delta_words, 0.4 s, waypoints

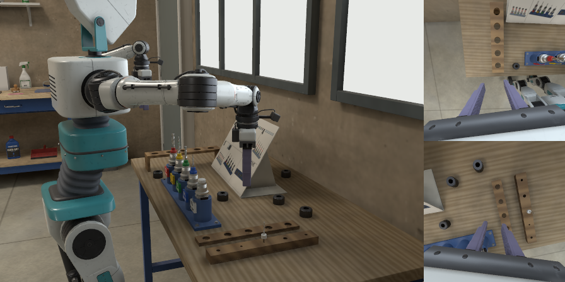R 102 418 1199, 0 100 0, -6 0 -100, 40. L -309 286 1832, 0 100 0, 43 0 -90, 54. Base. Camera 580, 0 24 97, 100 1 0

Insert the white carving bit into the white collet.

R right 36 down 45 near 136 tipaway 0 L right 0 B500500500
